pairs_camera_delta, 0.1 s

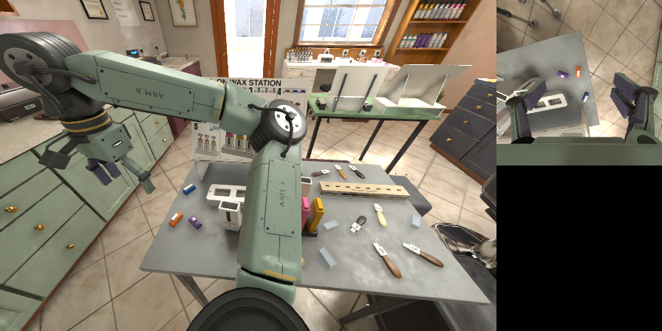R -279 43 392, 0 76 65, -95 -21 25, 107. Base. Camera 537, 0 -76 -65

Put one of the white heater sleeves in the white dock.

position x=+53 y=+7 z=+19 rotation rx=-0.5 ry=+14.9 rz=+12.6 grip=-36 | base forward=+0 left=+0 turn_left=+0.0
